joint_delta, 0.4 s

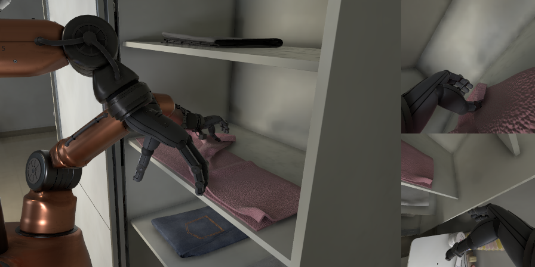R joints -25 3 2 95 -37 59 33, 447 -118 1162, 0 0 -100, 100 0 0, 81, tips 13 -10 103, 18 89 104, 3 90 105, -11 90 102. L joints -25 56 -102 114 -31 -41 71, 446 583 1015, 40 46 -79, -52 -59 -61, 31, tips 13 -17 105, 18 -61 105, 3 -61 105, -11 -62 102. Torso joints 12. Camera 567 -532 1373, -17 94 -30, 98 19 3

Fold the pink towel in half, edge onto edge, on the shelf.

R499500501500499501501500 L501470507482435514520499t500499500i500500500m500500500r500500500
